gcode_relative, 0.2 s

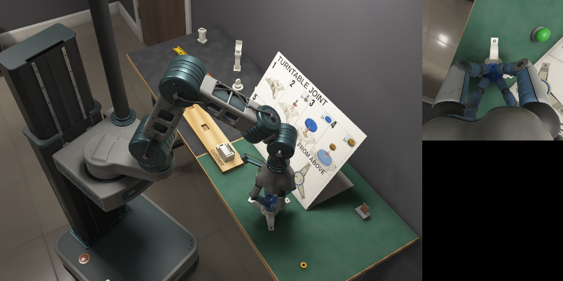R 530 226 882, 0 0 -100, 54 84 0, 28, tips 0 -22 156, 23 0 156, 0 25 157, -23 0 157. Base. Camera 853 -416 1959, -43 49 -76, 75 66 0

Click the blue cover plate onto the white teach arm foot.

G91 G1 X0.8 Y-0.8 Z-4.4 A0.0 B0.0 C0.0 S13.2
